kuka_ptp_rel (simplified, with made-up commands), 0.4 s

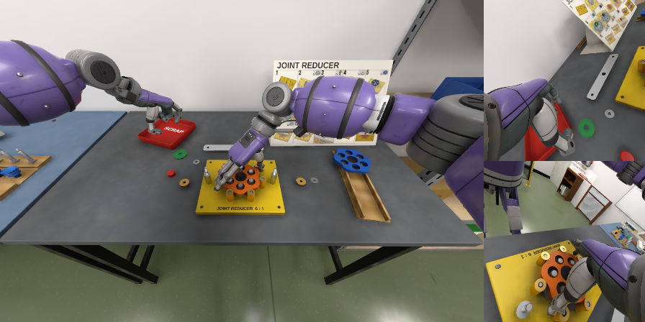R joints 118 27 -96 82 123 -71 -73, 487 -13 49, 1 -2 -100, -51 86 -2, 96, tips 15 -8 124, 27 143 98, 4 131 118, -10 35 63. L joints 128 52 -100 83 96 -51 -1, 632 237 117, 0 0 -100, -86 51 0, 35, tips 15 -12 111, 15 -82 112, 6 -43 74, -10 -41 66. Torso joints 382. Base. Head 0 45. Camera 183 0 414, 71 0 -71, 0 -100 0

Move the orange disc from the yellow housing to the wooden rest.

R: PTP_REL {A1 -0.24, A2 -0.09, A3 -0.02, A4 -0.10, A5 -0.15, A6 0.14, A7 -0.08}
R: SET_thumb({thumb_x -0.2, thumb_y 7.4, thumb_z 0.1})
R: SET_middle({middle_x 0.0, middle_y -6.2, middle_z 3.1})
L: GRIP(35.3)
